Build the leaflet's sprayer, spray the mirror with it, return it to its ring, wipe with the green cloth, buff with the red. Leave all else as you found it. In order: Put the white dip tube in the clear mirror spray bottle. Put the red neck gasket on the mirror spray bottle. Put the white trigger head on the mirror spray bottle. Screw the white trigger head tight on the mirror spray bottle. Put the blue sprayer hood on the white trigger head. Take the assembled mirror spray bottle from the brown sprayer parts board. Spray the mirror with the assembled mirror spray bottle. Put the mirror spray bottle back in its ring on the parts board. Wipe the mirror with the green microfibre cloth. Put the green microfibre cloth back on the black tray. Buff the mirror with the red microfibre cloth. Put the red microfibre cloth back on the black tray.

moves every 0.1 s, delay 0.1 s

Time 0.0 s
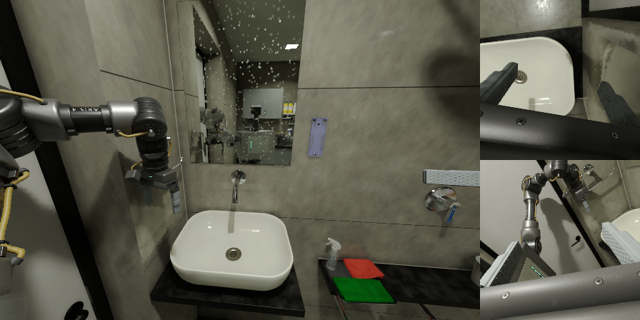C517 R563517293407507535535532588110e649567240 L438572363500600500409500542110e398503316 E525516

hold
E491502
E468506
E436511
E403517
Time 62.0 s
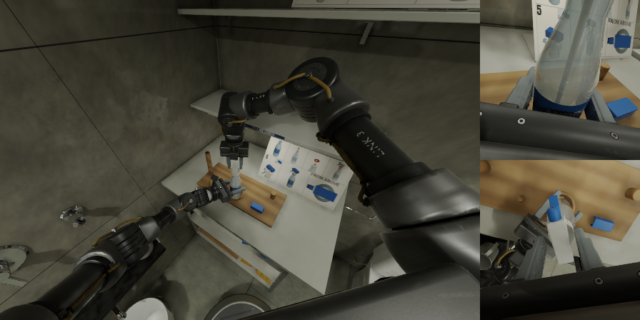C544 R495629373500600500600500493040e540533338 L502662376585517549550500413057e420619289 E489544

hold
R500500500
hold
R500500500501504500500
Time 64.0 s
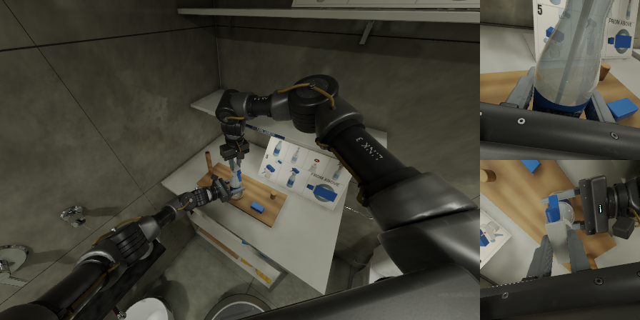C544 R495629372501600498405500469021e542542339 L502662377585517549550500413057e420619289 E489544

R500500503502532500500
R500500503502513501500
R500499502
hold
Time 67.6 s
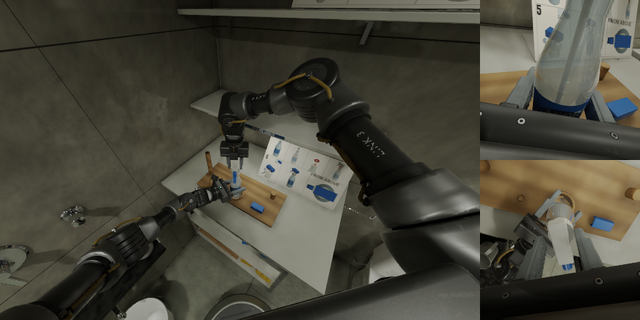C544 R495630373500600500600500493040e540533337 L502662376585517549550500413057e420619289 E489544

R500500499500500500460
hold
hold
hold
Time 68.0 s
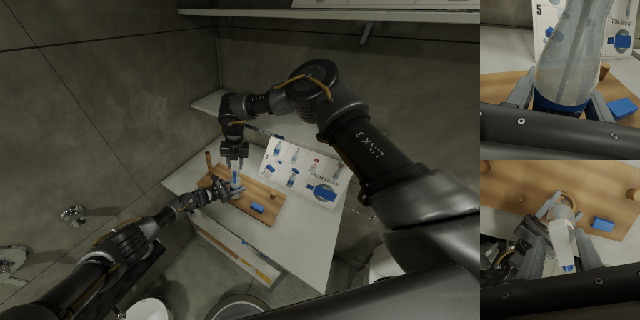C544 R495630373500600500600500493032e540534338 L502662376585517549550500413057e420619289 E489544

hold
hold
R500499499500504500500
R500499500500523500500
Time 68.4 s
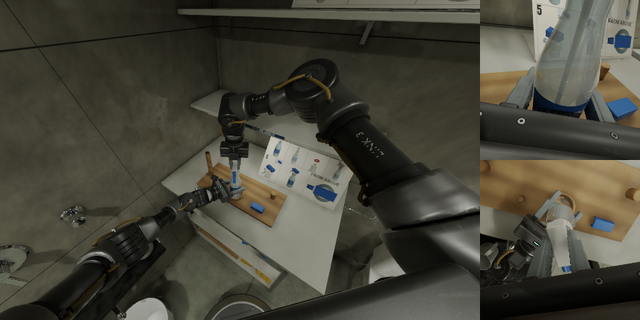C544 R495630373500600500600500493021e540534338 L502662376585517549550500413057e420619289 E489544

R500500500500543500500
R500500500500554500500
R500499500500556501500
R499499500501555501500
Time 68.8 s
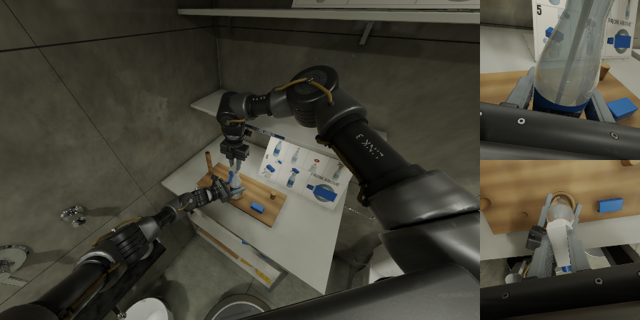C544 R495630373501600500577499436021e542539339 L502662376585517549550500413057e420619289 E489544

R499499500501556501500e504507502
R499499501500555501500e503503501
R498499501501555501500e504502501
R498499501501555501500e501498500
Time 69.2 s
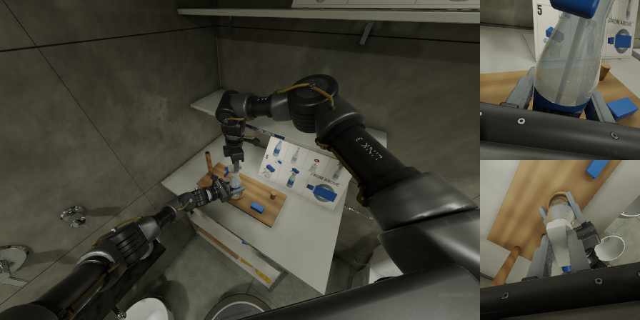C544 R496630373501600499506499400021e542541339 L502662376585517549550500413057e420619289 E489544

R498499501501555501500e502498500
R498499502502556501500e504501501
R498499502502555501500e504500501
R499499503502555501500
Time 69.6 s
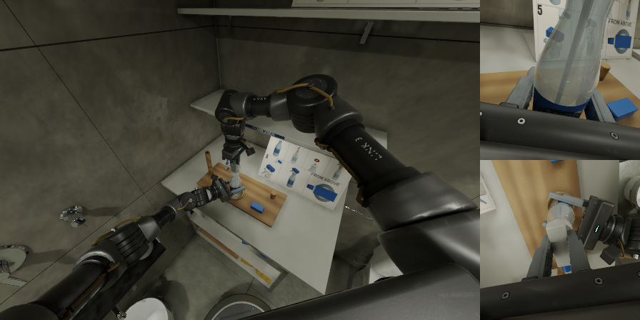C544 R495630372501600498431500427021e542541339 L502662377585517549550499413057e420619289 E489544

R499499502502555501500e506506502
R500499503502556500500
R500499503502552500500
R500499503502534500500
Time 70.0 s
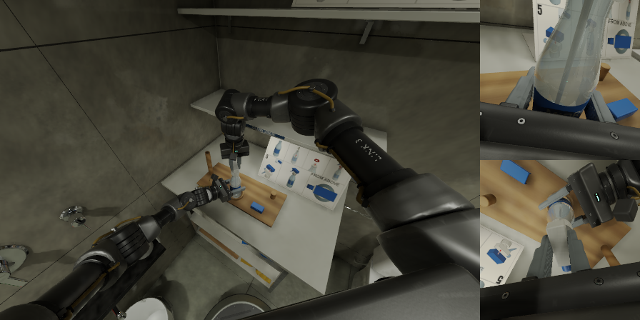C544 R495630372501600498400501498021e543545340 L502661376586517548549499413057e420618290 E489544

R500499502502514501500
hold
R499499501
R498499502501502500500
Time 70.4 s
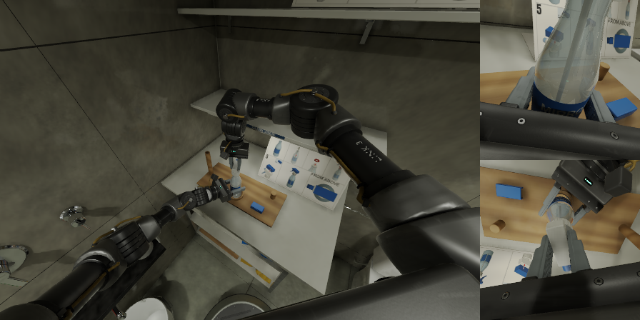C544 R495630372500600499402500519021e543546340 L502661376586518548549499413057e419619290 E489544

R498499502501508500500e500511501
R499499502501508501500
R500500502501504501500
R500499502
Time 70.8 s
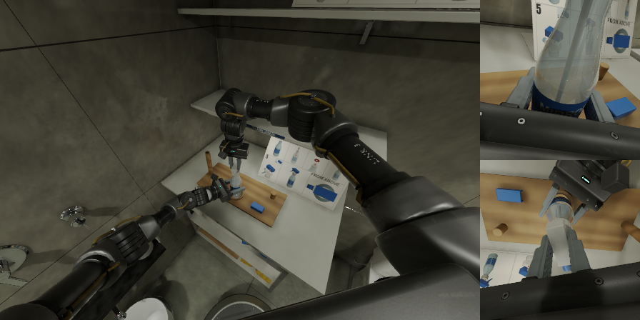C544 R495630373500600499403501526021e543549340 L502661376586518548549499413056e420618290 E489544

hold
hold
R499499502501501501518
hold
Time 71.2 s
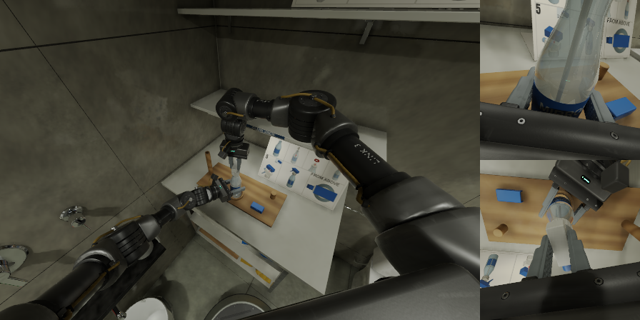C544 R495630373501600499403501526021e543549340 L502661376586518548549499413056e420618290 E489544

hold
R500499501501501500500
hold
hold
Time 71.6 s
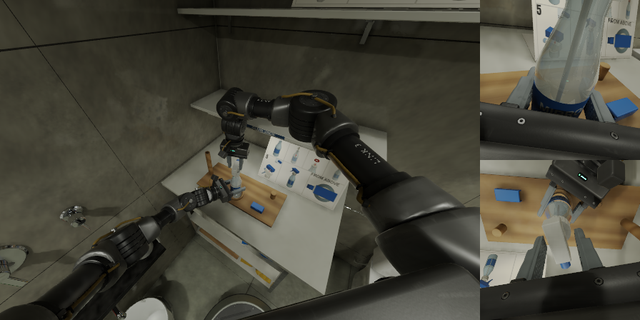C544 R495629373500600499404500527039e543549340 L502662376585517549550500413056e419619289 E489544

R499498500
R499484501
R500479501
R500487501
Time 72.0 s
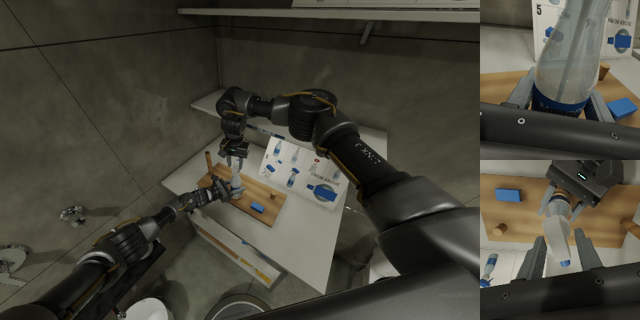C544 R495625374500600500404500527039e543546340 L502662376585517549550500413056e419619289 E489544

hold
hold
R500497500500492500500e500490499
R500493499500483500500e499481498
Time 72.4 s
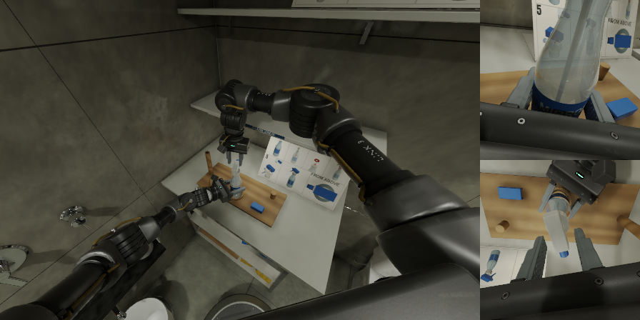C544 R495624374500600500403500526039e543544340 L502662376585517549550500413056e419619289 E489544

R500491499500480500500e498475496
R500493499500478500500e497478496
R500496500500466500500e497483496
R500498500500452501500e497486497
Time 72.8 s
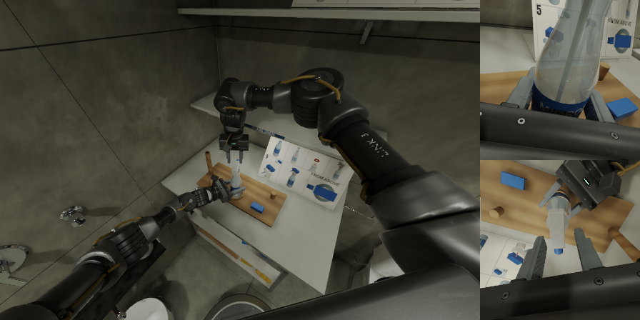C544 R495621374500600500400500494039e542535338 L502662376585517549550500413056e420619289 E489544

R501500500500446501500
R501500500500445500500
R500500500500445500500
R499499500500444500500
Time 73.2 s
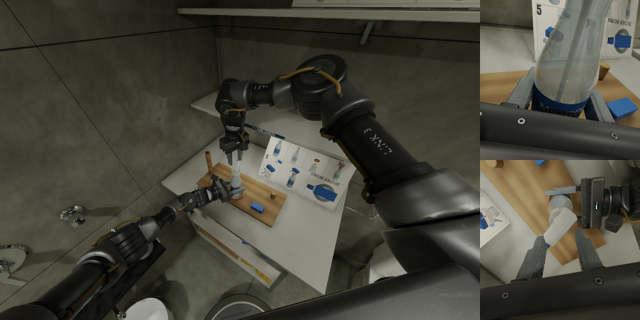C544 R495621374501600499434500424039e540530337 L502661376585517549550500413056e419619289 E489544

R500500500500444500500
R501500500500444500500e499494498
R500500499500444501500e501498500
R500500499500444501500
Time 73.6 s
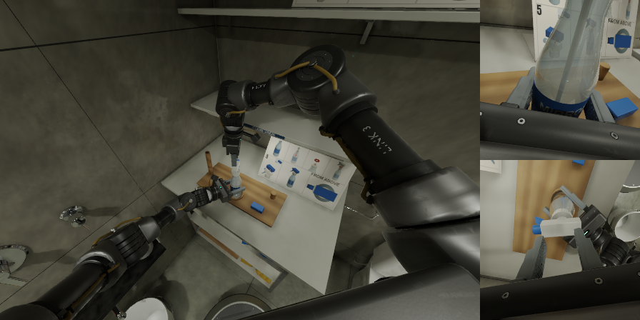C544 R495621374501600499511499401039e540528336 L502662376585517549550500413056e420619289 E489544

R501500500500444500500e501498499
R500499500501445500500e502502501
R500499500501444501500
R502498498501447501516e506497501
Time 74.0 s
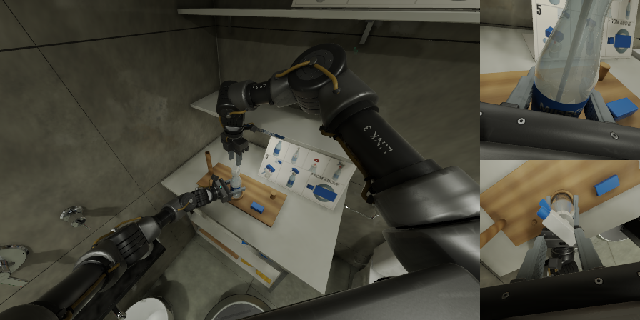C544 R495621374500600500580500440039e540527336 L502662376585517549550500413056e420619289 E489544

R516492488503460501500
R531486477506473502500
R536486470508481504500
R532492468507483505500
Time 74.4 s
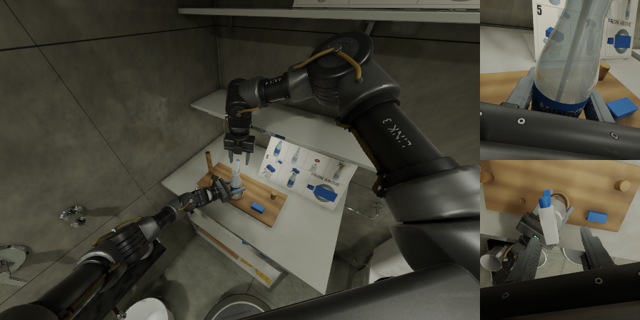C544 R503617367497600506599503490055e558519336 L502662376585517549550500413056e420619289 E489544

R526500468506483506500
R521507469506482506500
R518514470507482505500
R516518472507482505500
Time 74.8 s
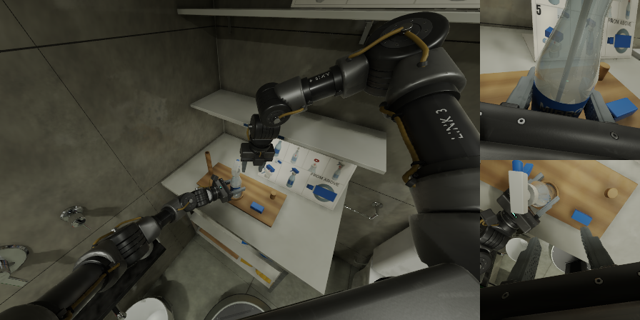C544 R514618354486598515598511517055e577518334 L502662376585517549550500413056e420619289 E489544

R514522476507483505500e532527503
R512527479507483505500
R510531485508482504500
R508535490508482503500
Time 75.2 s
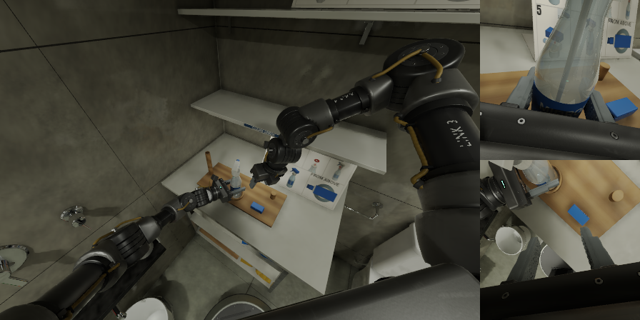C544 R519628344475595520589514543055e589530336 L502662376585517549550500413056e419619289 E489544

R506537495508482503500e526548500
R506539498508482502500e528553497
R506540504509482501500e524549495
R506540509509483501500e520541493
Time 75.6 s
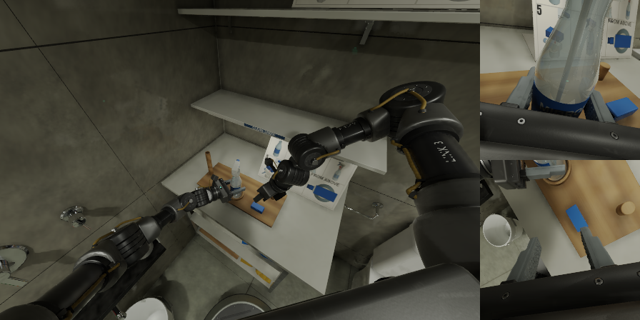C544 R522644342466591523574510567055e600550335 L502662376585517549550500413056e419619289 E489544

R506541514509482500500e515537492
R506538517509483499500e512534492
R504525512506489499500e508524494
R501509505
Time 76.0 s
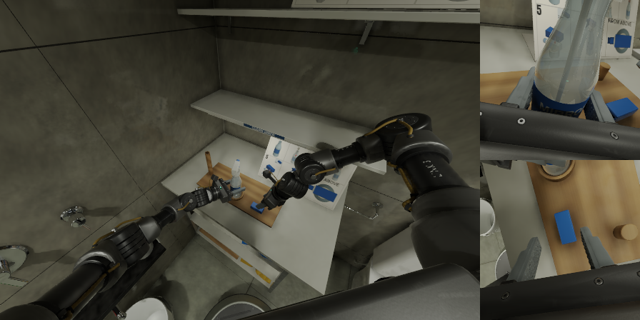C544 R525661348461589526555500583055e604564332 L502662376585517549550500413056e419619289 E489544

hold
hold
hold
hold
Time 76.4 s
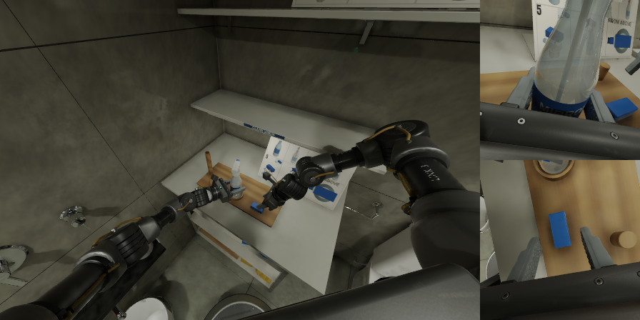C544 R525661349461588526554500584055e605564332 L502662376585517549550500413056e420619289 E489544

R495510502
R490520505
R488525506
R488523506
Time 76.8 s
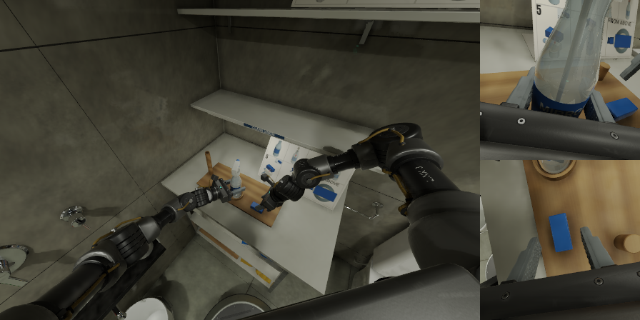C544 R522667350461588526554500584055e600569333 L502662376585517549550500413056e419619289 E489544

R493518503
R497513501
R499510500
R499509501
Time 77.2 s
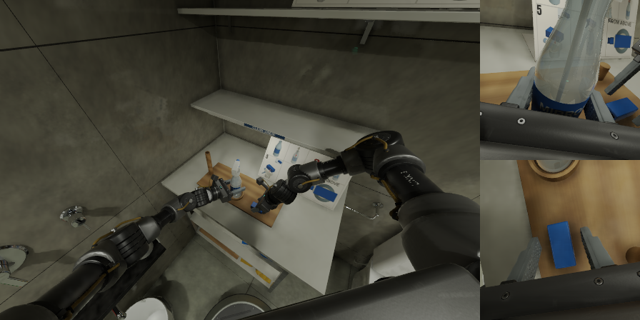C544 R519674351461588526554500584055e597574333 L502662376585517549550500413056e419619289 E489544

R499506500
hold
hold
R500499500500500500460
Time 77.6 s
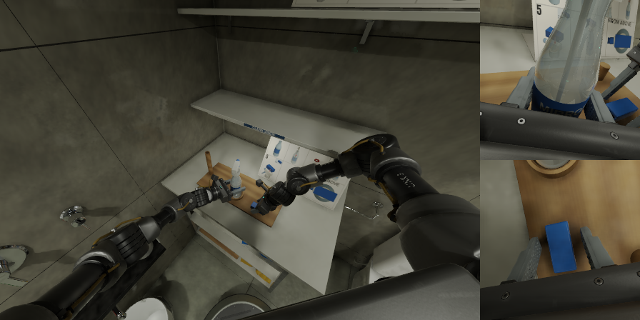C544 R519676352461588526554500584055e597576333 L502662376585517549550500413056e420619289 E489544

R500499500500500500460
R500500500500500500460
R500500500500500500460
hold
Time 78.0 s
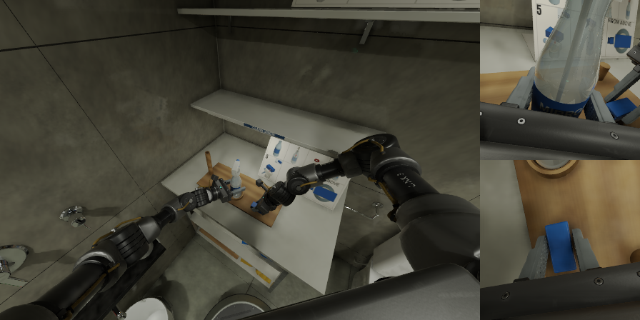C544 R519676352461588526554500584029e597575333 L502662376585517549550500413056e419619289 E489544

hold
R500497500
R500481500
R500463500500502500500e505472504
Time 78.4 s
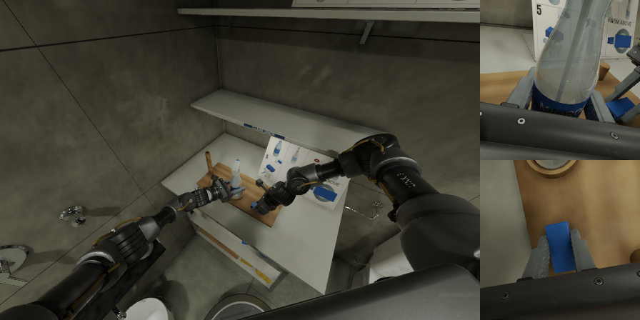C544 R519675352461588526554500584029e597573333 L502662376585517549550500413056e419619289 E489544

R499460502498508499500e499467507
R500464505497514498500
R505464504497518498500
R511462502497519498500
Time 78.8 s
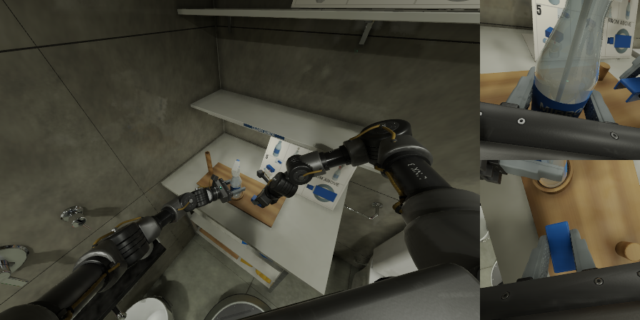C544 R519659353466589529566501575029e597561336 L502662376585517549550500413056e420619289 E489544

R517461499497519499500
R520461497497519499500
R521462497498519499500e500464499
R518464499498519498500e493463500
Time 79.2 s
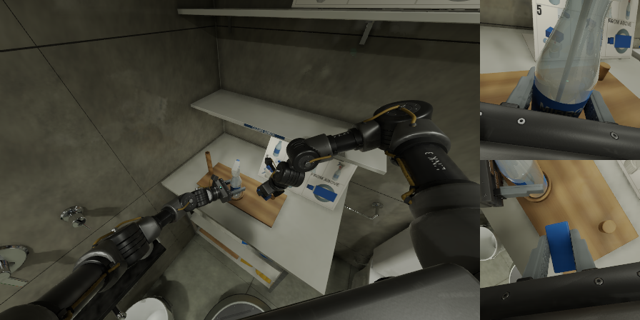C544 R526643353475591534584503554029e598547335 L502662376585517549550500413056e420619289 E489544

R512467502499519498500e487466501
R507470505500519499500e484469501
R500475507501519499500
R494479511501519499500
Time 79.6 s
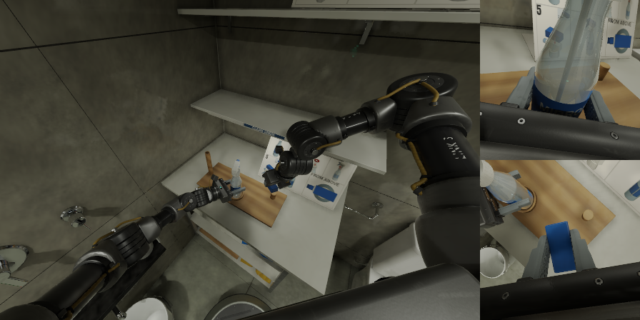C544 R531629354486591538596502529029e592534335 L502662376585517549550500413056e420619289 E489544

R486483514501519499500
R479486517502519499500
R472490520503519498500
R467493523503519498500
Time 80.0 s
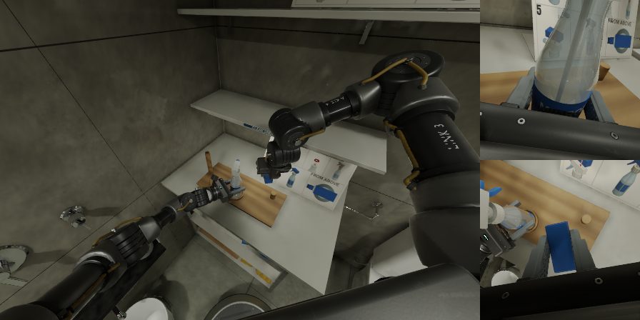C544 R525622360498590543600501502029e573528338 L502662376585517549550500413056e419619289 E489544

R463497524503518499500e438493500
R463499524504516500500e439493496
R475498516503510500500
R490498506
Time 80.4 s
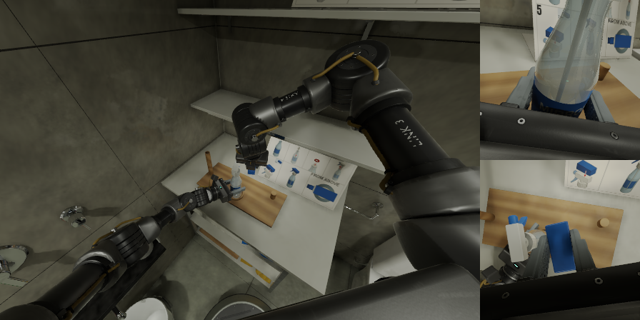C544 R510621370511588545597500477029e551526338 L502662376585517549550500413056e420619289 E489544

hold
R503500499
R500500500
R488500503
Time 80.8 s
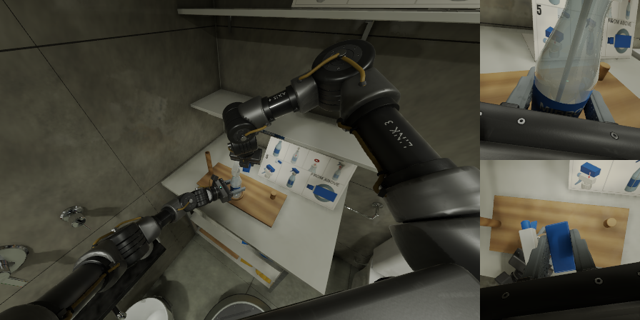C544 R509621371511588546597500476029e550526338 L502662376585517549550500413056e419619289 E489544

R477500506
R472500507
R474501507501499500500
R482505504
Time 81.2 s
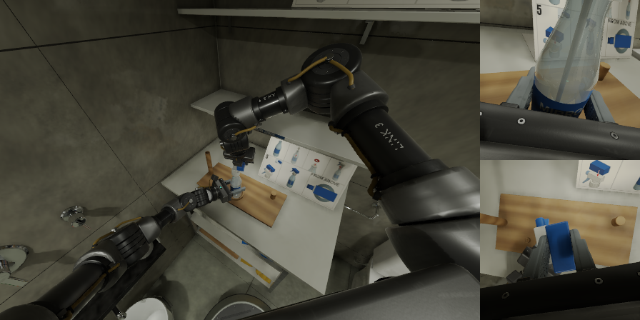C544 R500621374512588546597500476029e542528337 L502662376585517549550500413056e420619289 E489544

R491509502
R497512501
R500513500
R500513500
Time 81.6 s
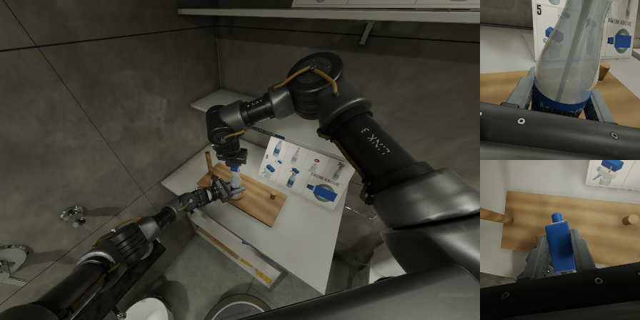C544 R496625375511588546597500477029e539532337 L502662376585517549550500413056e420619289 E489544

R500511500
R500507499
hold
R501507501
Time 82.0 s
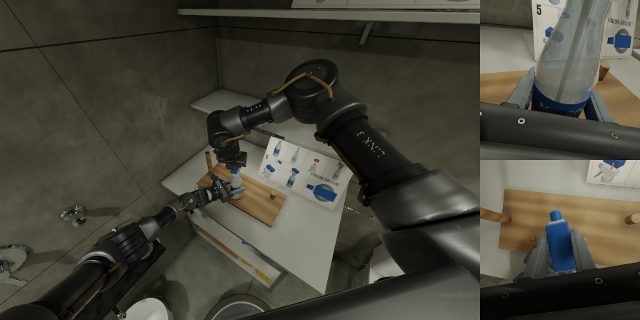C544 R496628375511588547597500477029e538534338 L502662377585517549550500413056e420619290 E489544

hold
R501506501
R501502501
R501497501
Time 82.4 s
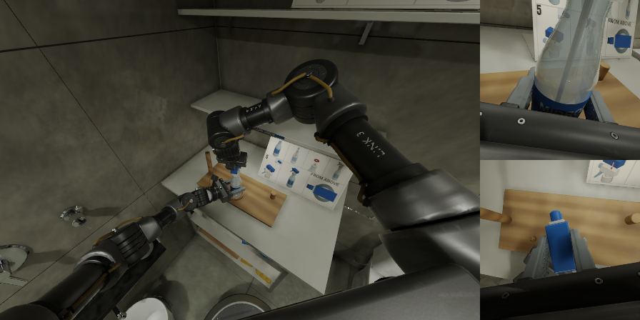C544 R496627375511588547597500477029e539534338 L502662377585517549550500413056e420619290 E489544

hold
R500497500
hold
hold
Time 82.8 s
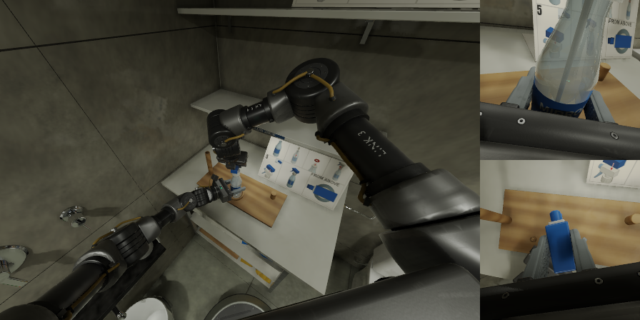C544 R496627375511588546597500477029e539533337 L502661376585517549550500413056e419619289 E489544

R500498500500500500526
hold
hold
hold
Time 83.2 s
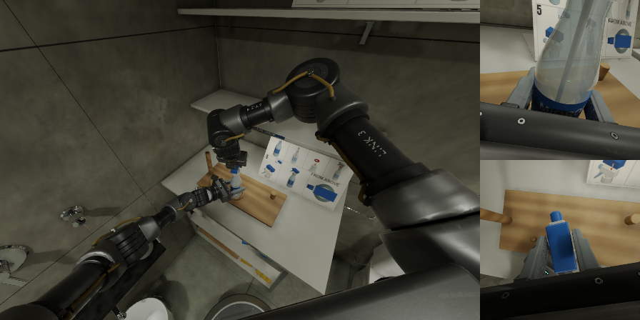C544 R496626375511588546597500477048e539533337 L502662376585517549550500413056e419619289 E489544

hold
hold
R500498499
R499488496
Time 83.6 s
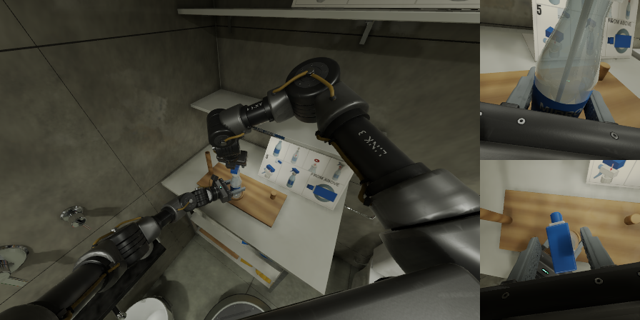C544 R496626375511588546597500477055e539533337 L502662376585517549550500413056e420619289 E489544

R498476492e500480495
R498470490e501475493
R500471491500498500533
R510475500501492501500
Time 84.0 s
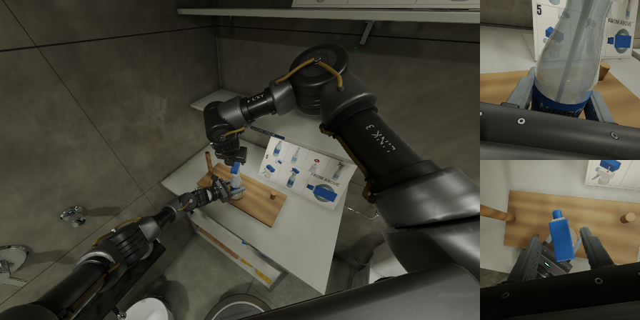C544 R495617372511588547597500477055e540524335 L502662376585517549550500413056e420619289 E489544

R520479508502486503500
R525481512503482504500
R524481512504481505500
R519481509504481505500
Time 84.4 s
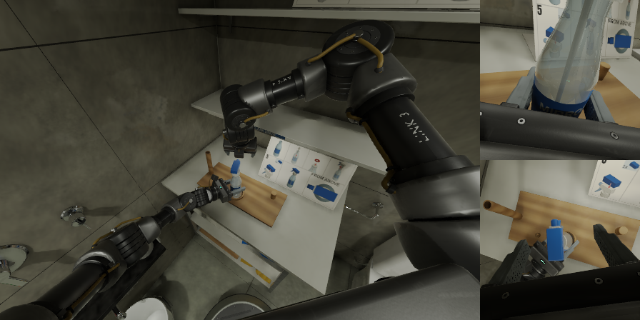C544 R503607374497586550600505498088e561518335 L502662376585517549550500413056e419619289 E489544

R514480507504481505500
R509481506505482504500
R507481504505482504500e544499492 L499498500
R504481502505482505500e541500491 L500489500
